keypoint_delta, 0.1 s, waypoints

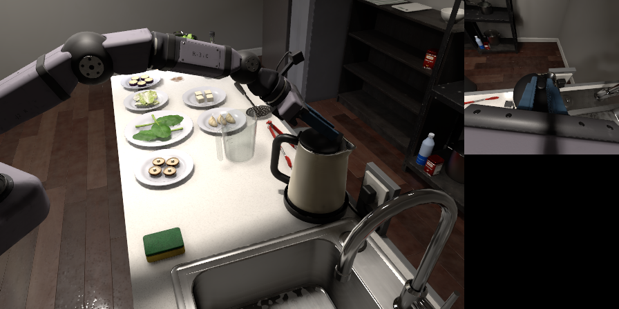R 225 469 732, 76 65 6, 8 0 -100, 23. Camera 714, -2 59 81, 100 3 0

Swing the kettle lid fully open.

R499499500501501495500501504
